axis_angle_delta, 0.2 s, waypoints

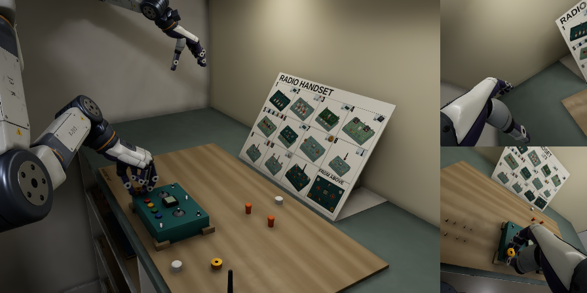R 303 -190 70, 0 1 -100, 94 -34 0, 14, tips 16 32 124, 24 62 125, 7 59 125, -10 43 56, -22 42 51. L 664 167 268, 0 0 -100, -100 1 0, 96, tips 15 12 123, 21 -106 124, 4 -106 125, -13 -106 122, -28 -104 102. Base. Camera 21 -934 509, 53 75 -39, 82 -58 0

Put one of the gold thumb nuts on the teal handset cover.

right position: 0.1 0.2 -0.2; rotation: -0.22 0.02 0.98 3.2; gripper: 1.2; thumb: 0.0 -0.1 0.0; index: 0.0 0.1 0.0; middle: 0.0 0.1 0.0; ring: 0.0 0.0 0.0; little: 0.1 -0.1 0.1
left position: 0.0 0.0 0.0; thumb: 0.0 0.0 0.0; index: 0.0 0.0 0.0
base: 0.0 0.0 0.0
